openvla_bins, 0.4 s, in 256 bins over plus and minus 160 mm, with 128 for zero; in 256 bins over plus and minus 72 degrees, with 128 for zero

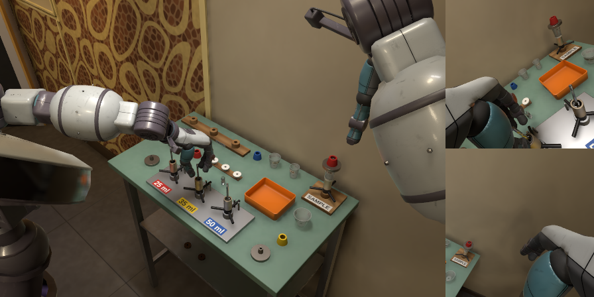R 269 -53 669, 2 77 63, 75 -43 50, 119, tips 21 -13 152, 30 130 154, 6 130 155. L -78 61 1189, 2 78 63, -75 43 -51, 24, tips 21 -37 153, 34 -80 155, 9 -82 154. Base. Camera 934, -2 -77 -63

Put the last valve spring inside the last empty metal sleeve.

128 128 128 128 128 128 255 128 128 128 128 128 128 128 128 128 143 87 116 127 116 118 50 128 128 128 128 128 128 128 128 128 128 128 128
